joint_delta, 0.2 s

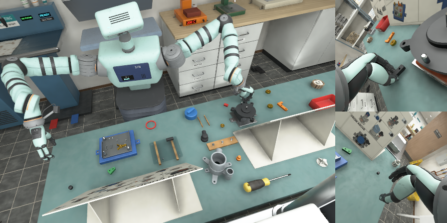R joints 116 94 -95 111 -111 64 -159, 559 -315 139, 0 0 -100, 99 13 0, 48, tips 13 9 104, 18 69 105, 4 70 105. L joints 85 132 -100 127 83 -84 139, 297 593 14, 0 0 -100, -1 -100 0, 7, tips 13 -29 104, 17 -48 105, 3 -48 105. Torso joints 156. Base. Camera 973 164 738, -67 0 -74, 9 99 -8

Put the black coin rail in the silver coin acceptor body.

Rt500500500i500499500m500500500 L501509511503512492493493t502481492i500513495m500507497 B500500500
